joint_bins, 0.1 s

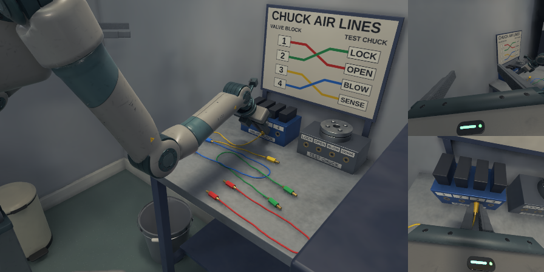R joints 20 2 -3 83 1 -61 3, 754 -233 54, 66 0 -75, 1 -100 0, 14. L joints -3 26 20 123 -102 50 -37, 587 322 366, 84 -54 -7, -54 -84 -2, 128. Torso joints 901. Base. Camera -135 -795 629, 62 61 -50, 69 -72 -2

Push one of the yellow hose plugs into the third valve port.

127 128 128 129 128 128 128 0 128 128 128 128 128 128 128 255 128 128 128 128
